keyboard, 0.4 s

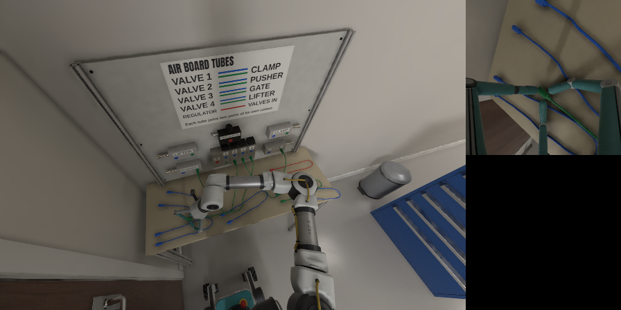R -235 876 243, -54 84 -4, 84 54 7, 23, tips 0 -18 167, 16 8 167, -15 8 166. Base. Head -16 53. Camera 867, 0 80 60, 100 0 0

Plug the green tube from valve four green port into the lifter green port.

> r2 x11 thumb 0 8 0 index -6 -4 -1 middle 8 -7 -4
